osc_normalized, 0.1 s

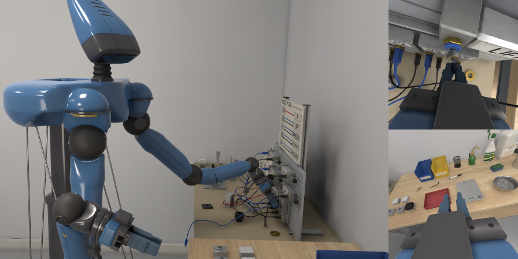R 376 -468 348, 92 13 -37, 14 -99 0, 19. L 666 563 114, 55 0 -83, 21 -97 13, 14. Base. Camera 636 -1305 785, -20 97 -17, 98 21 3

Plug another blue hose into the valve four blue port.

[0.000, 0.000, 0.000, 0.000, 0.000, 0.000, 0.60, 0.017, 0.004, 0.001, 0.000, 0.000, 0.000, 1.00, -0.001, 0.000, 0.001]
